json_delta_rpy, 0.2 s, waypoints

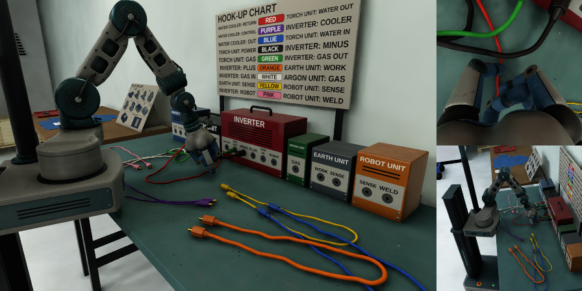R 485 160 24, 34 -5 -94, -15 -99 0, 25, tips 0 -22 157, -12 0 127, 0 22 157, 24 0 97. Base. Camera 138 -742 391, 37 88 -28, 92 -39 -2

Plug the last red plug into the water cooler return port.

{"arm": {"position": {"x": -0.6, "y": -0.1, "z": -3.3}, "rotation": {"roll": 0.0, "pitch": -0.1, "yaw": 0.0}, "thumb": {"thumb_x": 0.0, "thumb_y": 0.7, "thumb_z": -0.6}, "index": {"index_x": -0.6, "index_y": 0.0, "index_z": 0.0}, "middle": {"middle_x": 0.0, "middle_y": 0.5, "middle_z": -0.5}, "ring": {"ring_x": -0.1, "ring_y": 0.0, "ring_z": 1.9}}, "base": {"forward": 0.1, "left": 0.0, "turn_left": 0.0}}
